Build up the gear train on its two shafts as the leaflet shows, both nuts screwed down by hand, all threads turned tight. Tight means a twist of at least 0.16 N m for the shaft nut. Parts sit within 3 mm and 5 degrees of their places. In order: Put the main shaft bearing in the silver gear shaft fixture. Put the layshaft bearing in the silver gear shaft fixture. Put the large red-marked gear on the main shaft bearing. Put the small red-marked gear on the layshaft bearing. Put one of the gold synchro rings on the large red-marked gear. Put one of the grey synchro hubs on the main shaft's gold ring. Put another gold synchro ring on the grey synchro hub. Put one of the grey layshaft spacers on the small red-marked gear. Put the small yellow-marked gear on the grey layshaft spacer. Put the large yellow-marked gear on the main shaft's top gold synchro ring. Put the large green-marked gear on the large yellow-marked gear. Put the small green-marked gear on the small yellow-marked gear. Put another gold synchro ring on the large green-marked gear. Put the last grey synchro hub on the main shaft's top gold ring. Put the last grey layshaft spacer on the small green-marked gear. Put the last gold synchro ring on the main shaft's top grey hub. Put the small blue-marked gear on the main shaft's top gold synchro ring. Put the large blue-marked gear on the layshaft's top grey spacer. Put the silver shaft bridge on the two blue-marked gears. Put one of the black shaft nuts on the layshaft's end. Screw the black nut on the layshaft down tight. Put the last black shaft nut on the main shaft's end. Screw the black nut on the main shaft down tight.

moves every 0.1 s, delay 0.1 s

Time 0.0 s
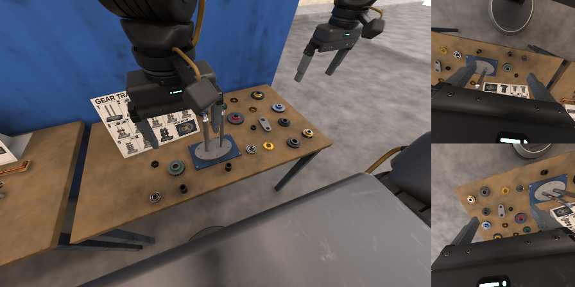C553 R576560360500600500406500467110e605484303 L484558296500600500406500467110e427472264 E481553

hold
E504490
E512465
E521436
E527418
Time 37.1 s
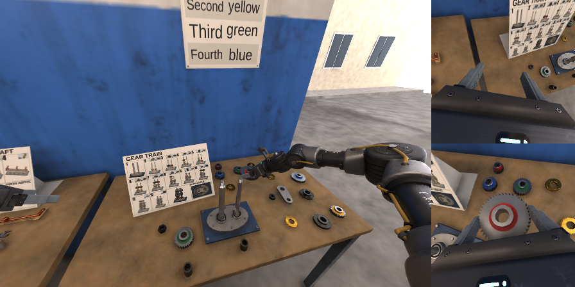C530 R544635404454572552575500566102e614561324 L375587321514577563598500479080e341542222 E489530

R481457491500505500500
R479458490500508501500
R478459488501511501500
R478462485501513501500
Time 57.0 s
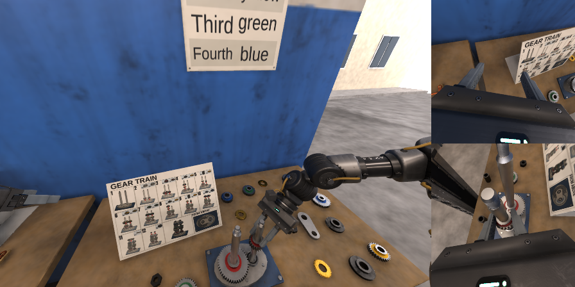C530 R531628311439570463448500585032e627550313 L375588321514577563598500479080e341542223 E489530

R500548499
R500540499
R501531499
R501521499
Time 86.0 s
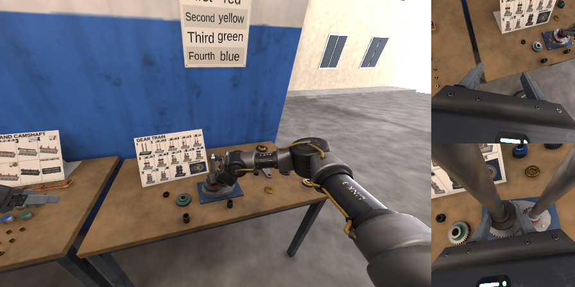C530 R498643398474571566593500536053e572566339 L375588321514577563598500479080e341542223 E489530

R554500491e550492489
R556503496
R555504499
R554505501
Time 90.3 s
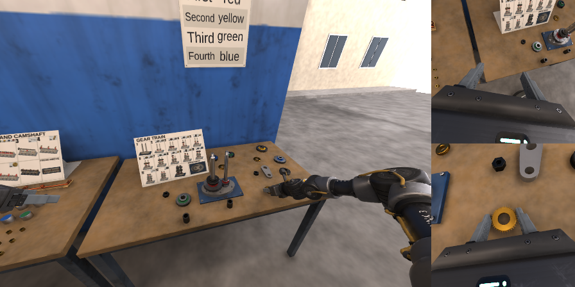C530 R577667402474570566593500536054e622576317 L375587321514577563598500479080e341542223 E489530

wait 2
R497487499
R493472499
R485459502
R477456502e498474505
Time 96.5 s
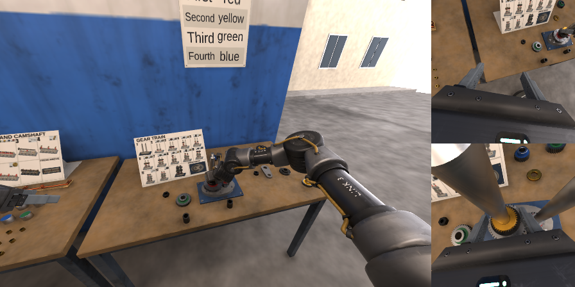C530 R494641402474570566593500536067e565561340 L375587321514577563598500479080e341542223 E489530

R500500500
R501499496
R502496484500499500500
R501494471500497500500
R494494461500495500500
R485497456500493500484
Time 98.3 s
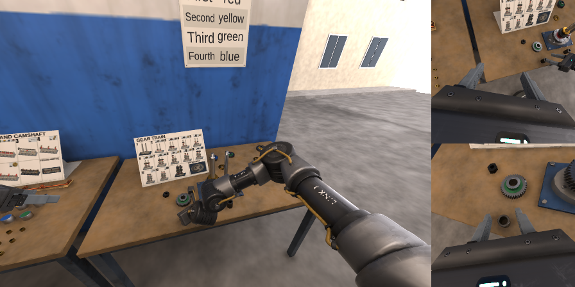C530 R463653355454571554576500565051e548570339 L375587321514577563598500479080e341542223 E489530

hold
hold
R500509499
R501517499e498509499
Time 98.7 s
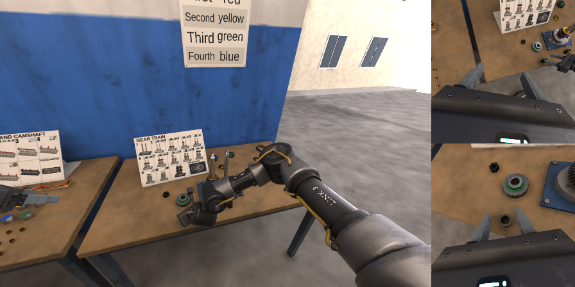C530 R462653355453570553575500566051e548570339 L375587321514577563598500479080e341542223 E489530

R501520500
R500516500
R500512499
R500507500
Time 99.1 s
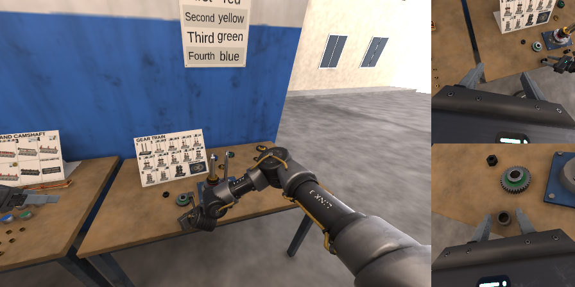C530 R463661355453570553575500566051e547575338 L375587321514577563598500479080e341542223 E489530

R500503500
hold
hold
R500500500500500500460
hold
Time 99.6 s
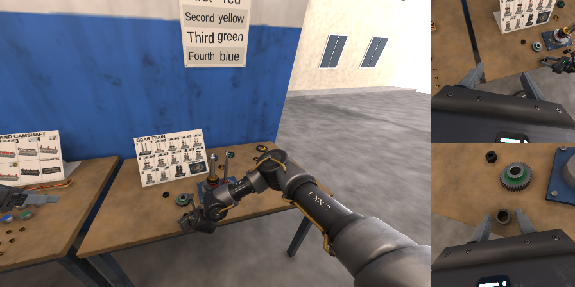C530 R462662355453570553575500566051e547576338 L375587321514577563598500479080e341542223 E489530

hold
hold
hold
hold
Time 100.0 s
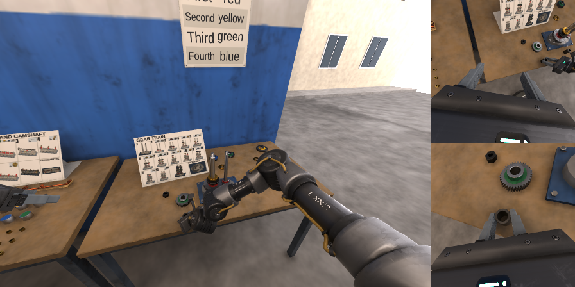C530 R462662355453570553575500566030e547576338 L375587321514577563598500479080e341542223 E489530

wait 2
R505488507
R511475514
R518463520
R522458522
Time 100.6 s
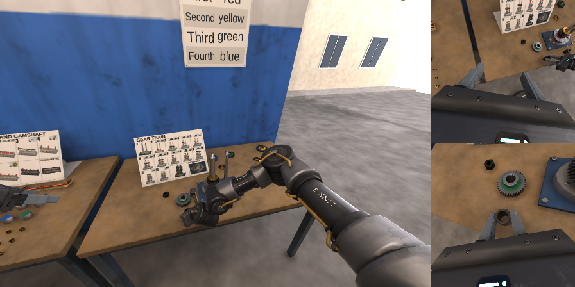C530 R466656358453570553575500566030e550572339 L375587321514577563598500479080e341542223 E489530

R523453523e527459503
R522452522
R522451522
R522454521
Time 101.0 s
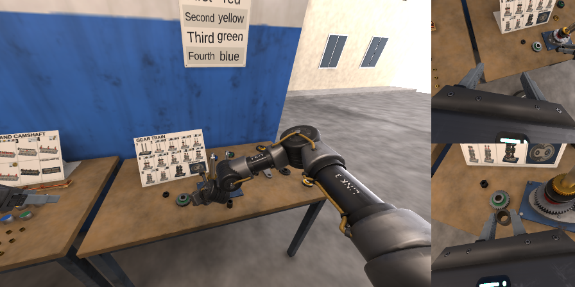C530 R475637368453570553575500566030e561557340 L375587321514577563598500479080e341542223 E489530

R523453519
R522452518
R523452518e524466490
R523452519
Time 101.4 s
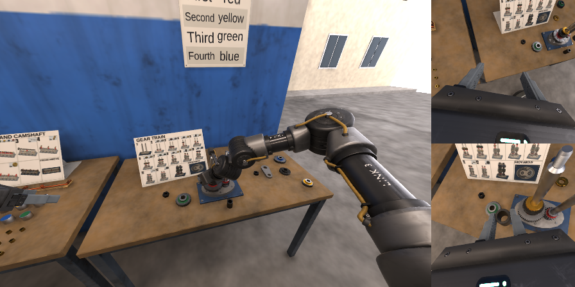C530 R484617376453570553575500566030e573543338 L375587321514577563598500479080e341542223 E489530

R526454522
R528459525
R532466531
R533474535
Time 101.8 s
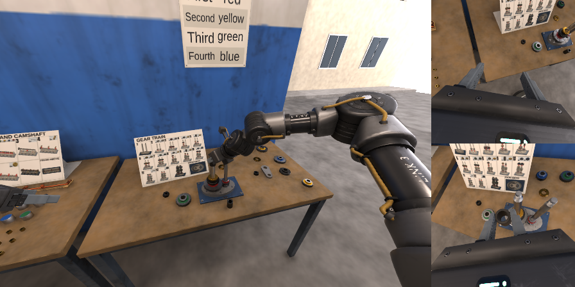C530 R496599386453571553575500566030e584532333 L375587321514577563598500479080e341542223 E489530

R532484538
R529491538e510500497
R523498530e505502499
R516501522
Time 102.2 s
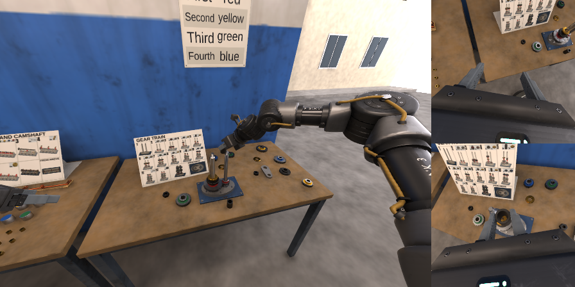C530 R508593401453571553575500566030e591531330 L375587321514577563598500479080e341542223 E489530

R509502511
R503500504
hold
hold
R500503500
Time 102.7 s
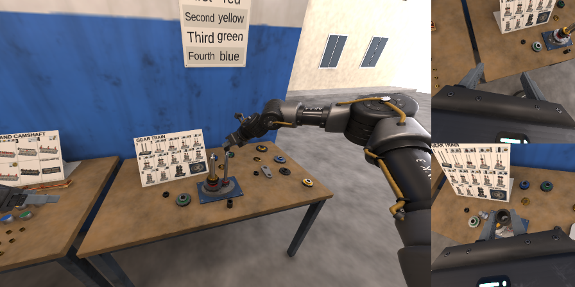C530 R512593405453570553575500566030e592532330 L375587321514577563598500479080e341542223 E489530

R501507500
R501509500
R500510500
R500511499
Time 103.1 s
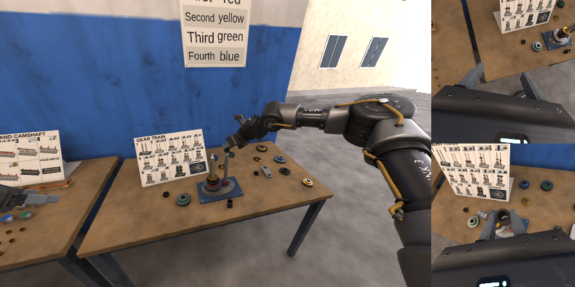C530 R512596405453570553575500566030e593534331 L375587321514577563598500479080e341542223 E489530

R500512499
R500513500
R500515500
R500520500
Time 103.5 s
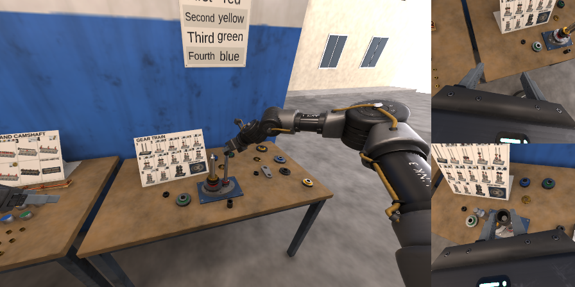C530 R512601405453570553575500566030e593537332 L375587321514577563598500479080e341542223 E489530

R499527500
R499537501
R499543501
R499547501e495526506
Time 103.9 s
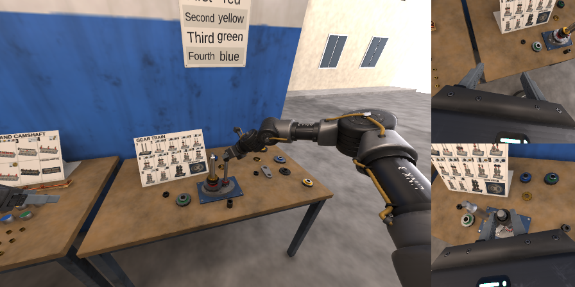C530 R512612406453571553575500566030e592544334 L375587321514577563598500479080e341542223 E489530

R499548501500500500500
R499545500
R499541500
R499533500
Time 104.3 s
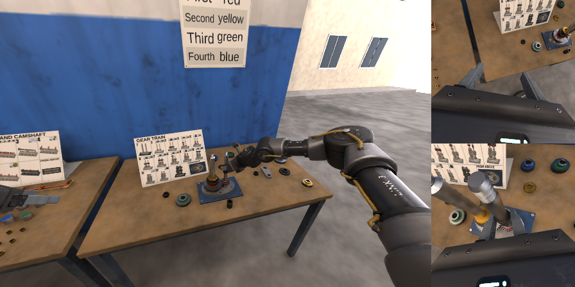C530 R511632406453571553575500566030e590556336 L375588321514577563598500479080e341542223 E489530

R499527501
R499518500
R499512500
R499506500
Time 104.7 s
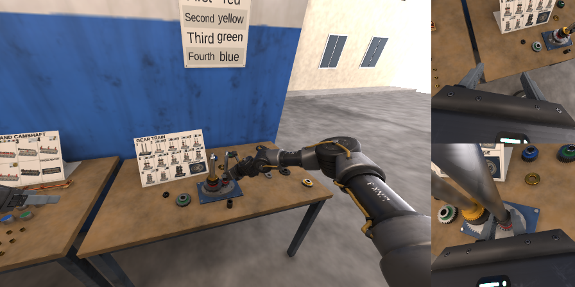C530 R511644406453571553575500566030e588564336 L375588321514577563598500479080e341542223 E489530

hold
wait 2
R500500501
hold
hold
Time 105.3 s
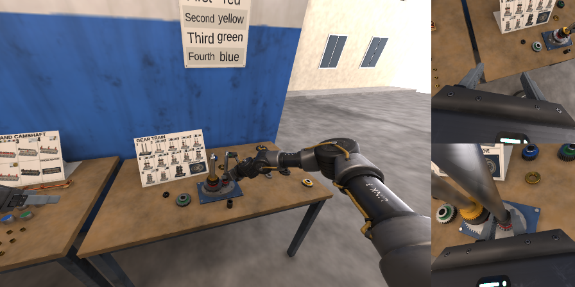C530 R512645406453571553575500566030e588565336 L375588321514577563598500479080e341542223 E489530

hold
R500500500
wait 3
R500500500500500500515
R500500500500500500513
hold
hold
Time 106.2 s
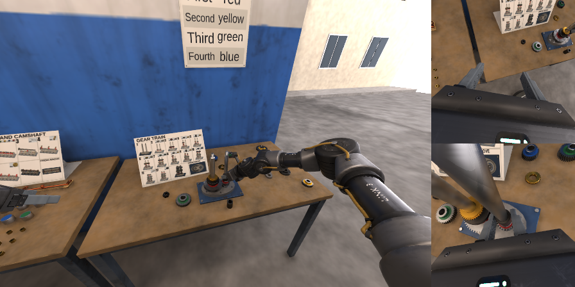C530 R512645406453570553575500566038e589565336 L375588321514577563598500479080e341542223 E489530

hold
hold
R502500498
R511496491
R522493483
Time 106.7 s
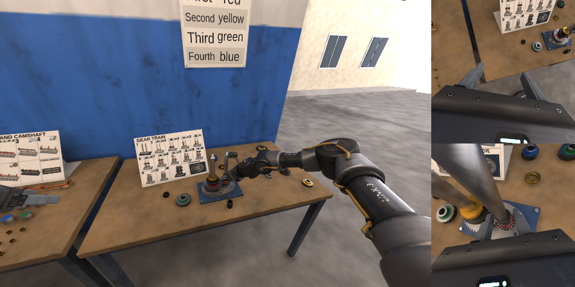C530 R512645405453571553575500566043e589565336 L375588321514577563598500479080e341542223 E489530

R535490479
R544490479500501500509
R550492486500503500500
R553496492499505500500
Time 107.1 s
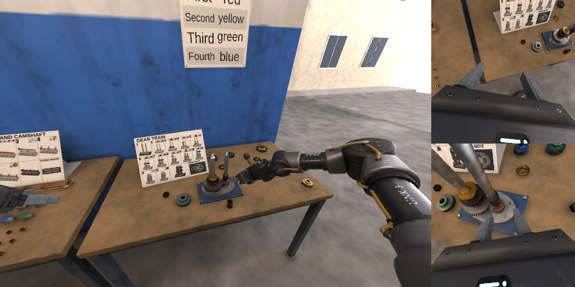C530 R527641397454570554576500565043e604561331 L375588321514577563598500479080e341542223 E489530

R554499499499507500500e533496479
R553502503500508500500e528498481
R554503507500509500500e525501482
R553504509500510500500e521502484
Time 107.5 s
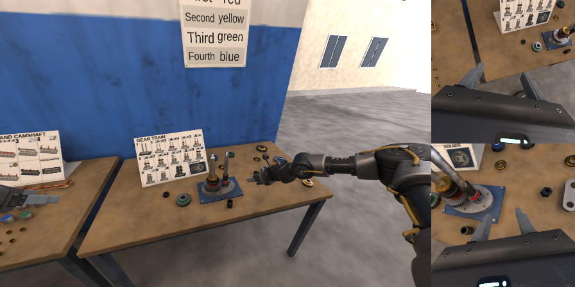C530 R550640396460571558582500557052e618560321 L375588321514577563598500479080e341542223 E489530

R552507511500510500500
R552508512500510500500
R552510512500511500500
R553510512500511500500
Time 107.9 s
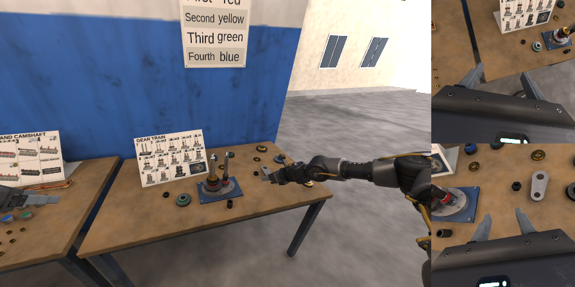C530 R572643401469571563590500544052e626562315 L375588321514577563598500479080e341542223 E489530

R553509511500511500500
R554508510500511499500e507503493
R552508509500511499500
R553508509500511500500
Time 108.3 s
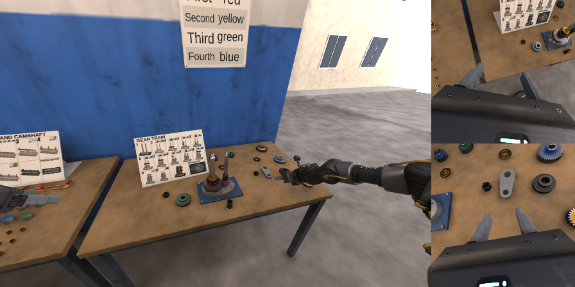C530 R594647406479571567596500529052e630564311 L375588321514577563598500479080e341542223 E489530

R553509509500510500500
R553509511501510500500
R553509512501510500500
R551509512500509500500
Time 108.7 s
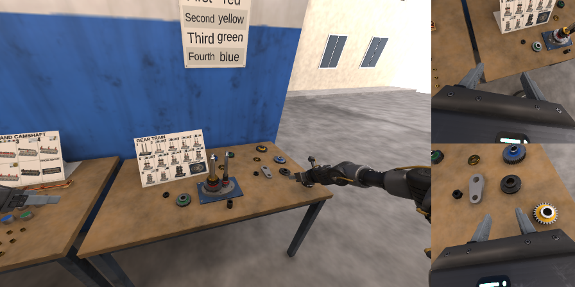C530 R617651410489571570599500515052e632567309 L375588321514577563598500479080e341542223 E489530

R548509511500508499500
R542508508500507499500
R534508507500505499500
R523506506500503500500
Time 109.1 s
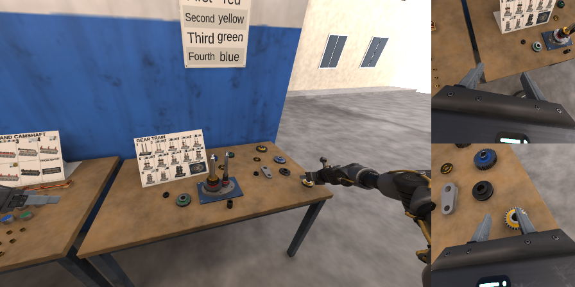C530 R636655414497571570600500504052e629573311 L375588321514577563598500479080e341542223 E489530

R512504504
hold
hold
R500499499
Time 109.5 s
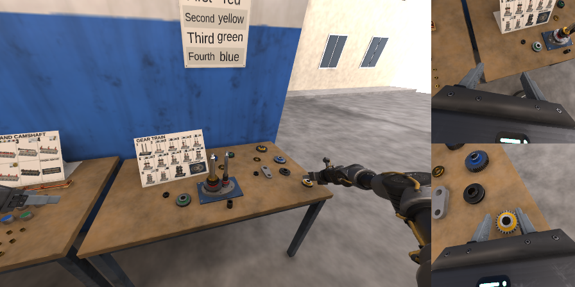C530 R640656416498571570600500503052e627576313 L375588321514577563598500479080e341542223 E489530

hold
hold
R500505500
R501511499
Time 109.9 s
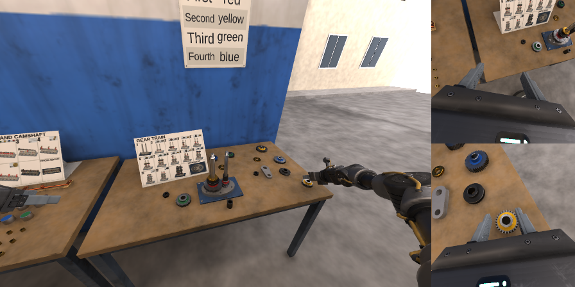C530 R641656415498571570600500502052e627576313 L375588321514577563598500479080e341542223 E489530

R501514499
R501511499
R500509499
R500506499
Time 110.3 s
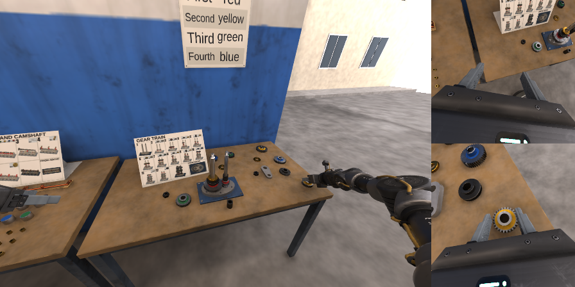C530 R641661415498571570600500502052e625580313 L375588321514577563598500479080e341542223 E489530

R500505499
R501504500
hold
R500501500
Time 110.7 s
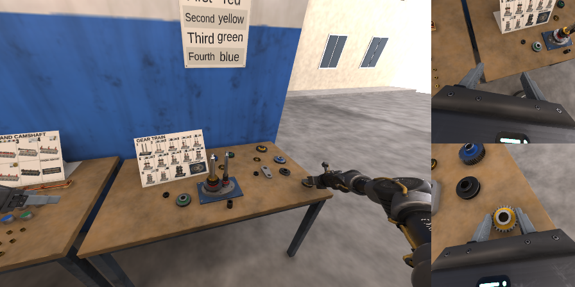C530 R641663415498571570600500502052e624582314 L375588321514577563598500479080e341542223 E489530

R499500500500500500460
hold
R500500500
hold
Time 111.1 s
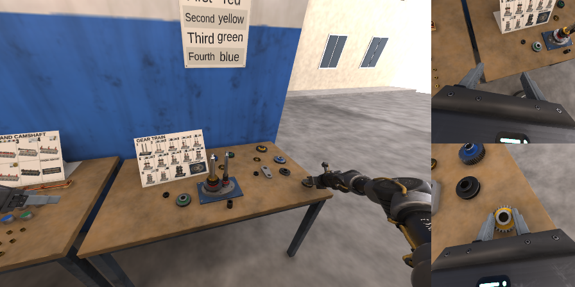C530 R641663415498571570600500502032e624582314 L375588321514577563598500479080e341542223 E489530

hold
hold
R488493498
R475485497e511475497
R462475497e513470495
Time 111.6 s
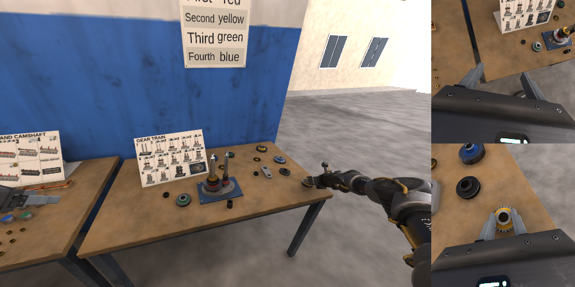C530 R639663414498571570600500502032e625580313 L375588321514577563598500479080e341542223 E489530

R456471496501499500500e511473495
R451469497501498500500
R451471497500498500500
R451471498500498501500
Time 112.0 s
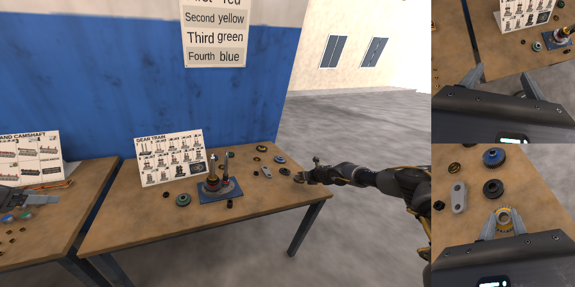C530 R622652413498571571600499503032e629569311 L375588321514577563598500479080e341542223 E489530

R451470497500498501500
R451469497500498500500
R450467497500497500500
R450466498e489481510
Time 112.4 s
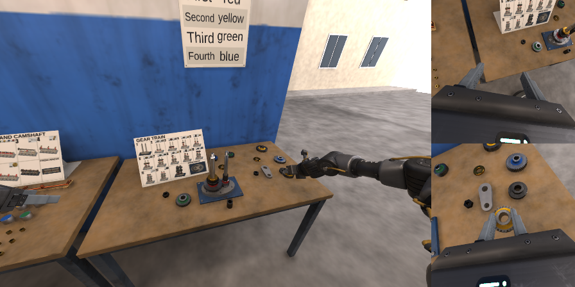C530 R602640411496571570600500506032e629562312 L375588321514577563598500479080e341542223 E489530

R453466498500498500500e486480513
R454465499500498500500e484480513
R455464499500497500500e483481513
R454464499e481481513
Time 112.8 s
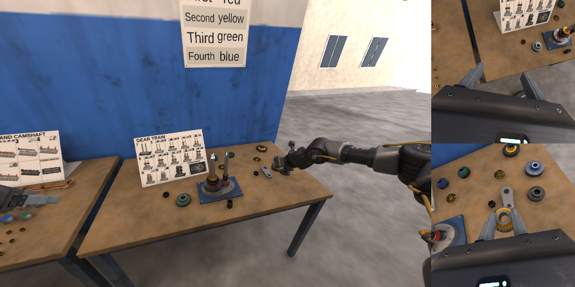C530 R582627410494571570600499509032e624554316 L375588321514577563598500479080e341542223 E489530

R453465497500498500500e478480514
R453465497500498500500e475477514
R455466498500497500500e474477513
R456466498e473478512
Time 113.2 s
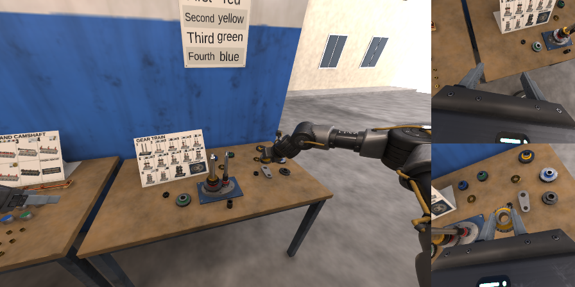C530 R563612409492571570599500512032e615545322 L375588321514577563598500479080e341542223 E489530

R457466499501498500500e471480512
R455466498501498501500e468478511
R453468497500498501500
R450474495500498500500
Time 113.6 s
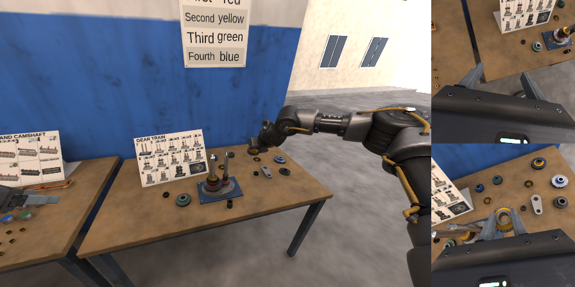C530 R545599409489571570599500516032e603536327 L375588321514577563598500479080e341542223 E489530

R449483494500498500500
R450492494501498500500
R455500494
R465506495500499500500
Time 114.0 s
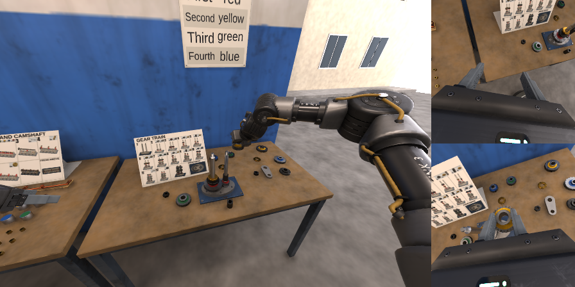C530 R524591407487571569598500518032e587531332 L375588321514577563598500479080e341542223 E489530

R476507496500499500500e479500505
R487505497
hold
hold
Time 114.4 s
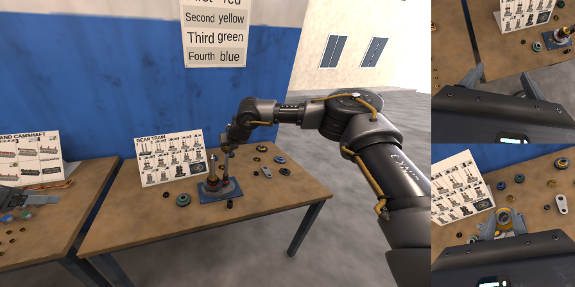C530 R512594405487571569598500519032e577531334 L375588321514577563598500479080e341542223 E489530

R501498500
hold
R500500500
R501504499
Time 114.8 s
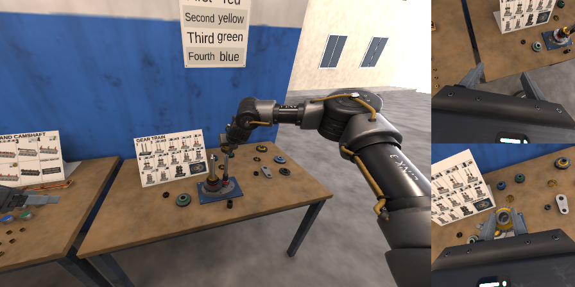C530 R512594405486571569598500520032e577531334 L375588321514577563598500479080e341542223 E489530

R501507499
R501509500
R500509500
R500511499
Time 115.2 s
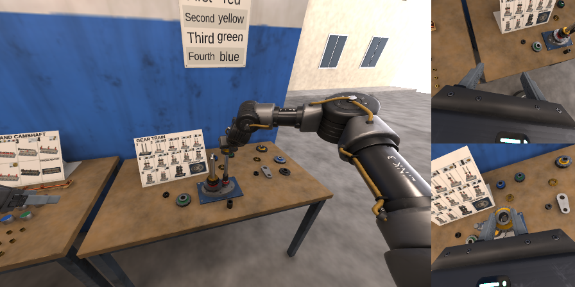C530 R512597405486571569598500520032e577533335 L375588321514577563598500479080e341542223 E489530

R500512499
R500513499
R500517500
R499523500
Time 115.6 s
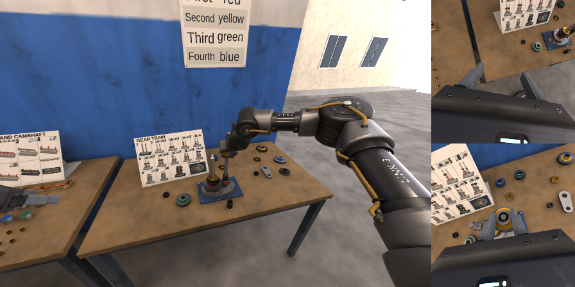C530 R512603405486571569598500519032e577536335 L375588321514577563598500479080e341542223 E489530

R499531500
R499540500
R499544500e497526505
R499542500e497524504
